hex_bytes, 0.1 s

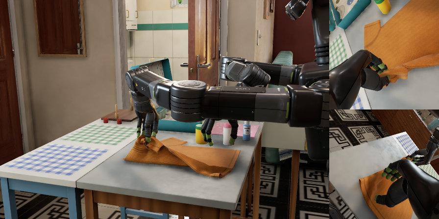R 171 353 1112, 0 100 0, -100 0 -6, 51, tips 15 14 124, 21 80 125, 4 80 125, -13 81 122, -27 82 109. L -61 378 1220, -10 95 -30, -31 -32 -90, 2, tips 16 -39 123, 22 -55 125, 4 -56 124, -12 -52 122, -28 -53 109. Base. Camera 460, 0 22 98, 100 2 0

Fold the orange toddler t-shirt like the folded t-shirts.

7FC7FE8008008008007518008008008008008008008008008008008008008008007FD7B88077D17F1836FFF800800800800800800800800800800800800800800800800800800
